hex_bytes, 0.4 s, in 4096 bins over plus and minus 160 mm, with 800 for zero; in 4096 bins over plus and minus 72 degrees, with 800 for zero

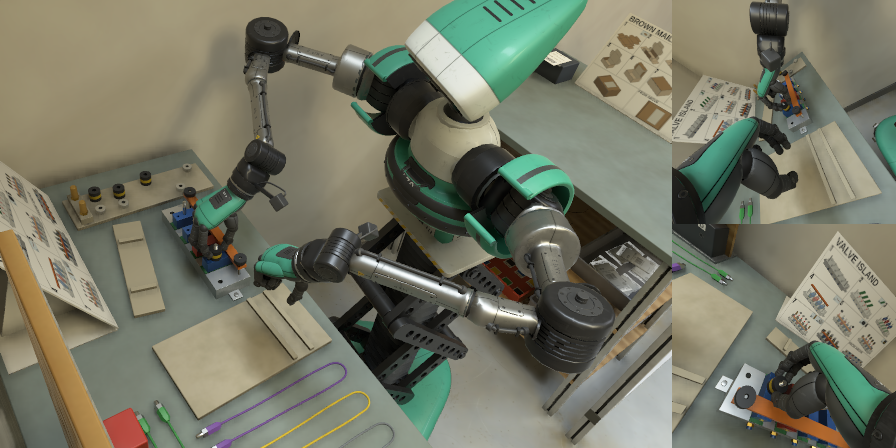R -108 866 805, 0 100 -1, -86 -1 -52, 19, tips 15 28 125, 24 63 126, 6 62 125, -11 43 56, -22 42 51. L 33 789 650, -2 100 0, 72 1 -69, 34, tips 15 -23 124, 23 -71 125, 6 -71 125, -10 -40 66, -21 -39 60. Base. Camera 1801, 11 68 72, 99 -16 0

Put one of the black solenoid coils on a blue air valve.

800800800800800800B337FE7998088048718088008618038017F38137FB7F980E800800800800800800A6A800800800800800800800800800800800800800800800800800800
